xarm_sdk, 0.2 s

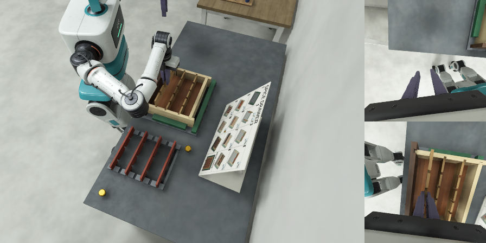R 371 -154 122, 0 0 -100, 95 -32 0, 7. L 331 301 196, 0 0 -100, -9 -100 0, 34. Base. Camera 483 -911 1021, -2 50 -86, 100 4 0
right.set_servo_cartesian([370.9, -153.8, 122.1, -179.9, 0.2, 71.6])
right.set_gripper_position(46)
left.set_servo_cartesian([331.0, 300.7, 195.8, 179.8, -0.1, -5.0])
left.set_gripper_position(228)
base.move(0.0, 0.0, 0.0)

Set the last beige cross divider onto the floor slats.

right.set_servo_cartesian([370.9, -153.9, 120.0, -179.9, 0.3, 71.6])
right.set_gripper_position(0)
left.set_servo_cartesian([331.0, 300.8, 195.7, 179.8, -0.1, -5.0])
